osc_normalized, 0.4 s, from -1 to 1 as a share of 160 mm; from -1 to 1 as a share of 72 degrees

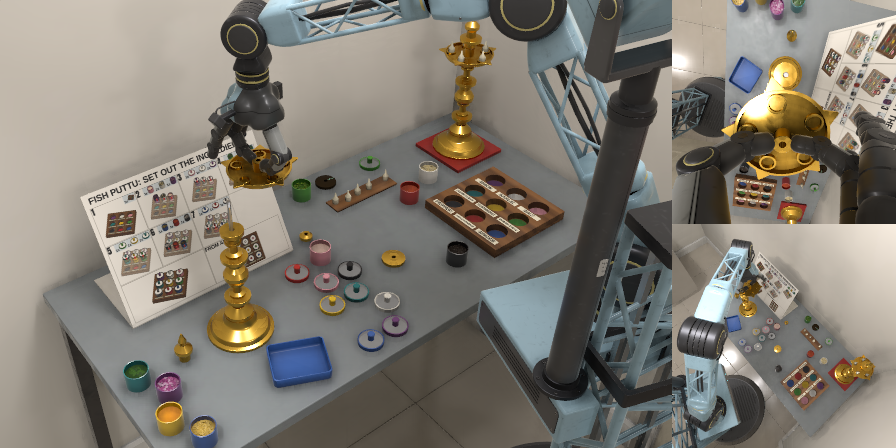R 480 569 386, -1 0 -100, 89 46 -1, 17, tips 0 -23 158, 30 99 175, 0 17 160, -30 97 176. Base. Camera -792 842 1284, 74 -25 -63, -32 -95 0

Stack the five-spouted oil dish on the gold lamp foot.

[-0.125, 0.242, -0.045, 0.003, -0.012, 0.006, 0.96, 0.000, 0.000, 0.000, 0.000, 0.000, 0.000, 0.000, 0.000, 0.000, 0.000, 0.000, 0.000, 0.000, 0.000, 0.000]
